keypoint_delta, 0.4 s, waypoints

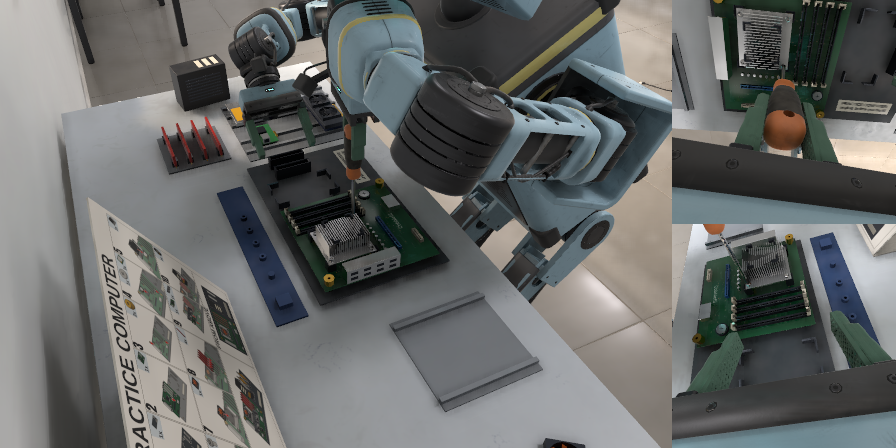R -106 601 904, 33 57 -75, -92 0 -40, 90. L 20 522 780, -1 100 1, -27 -1 96, 31. Base. Camera 732, -1 66 75, 100 2 0

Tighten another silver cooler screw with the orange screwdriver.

R500500500 L496504499522500470486500530 B500500500
